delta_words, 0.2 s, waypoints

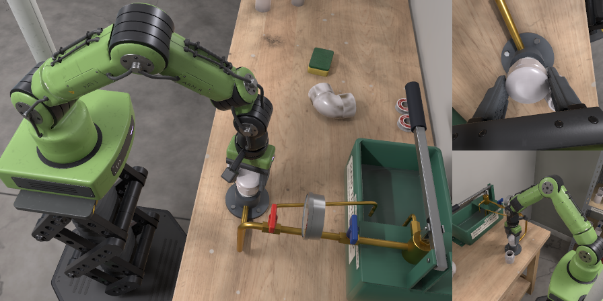R 51 818 527, 0 100 0, -94 0 35, 58. Camera 914, 0 80 60, 100 0 0

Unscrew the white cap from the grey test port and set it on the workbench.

R left 1 up 4 ccw 29 close 10
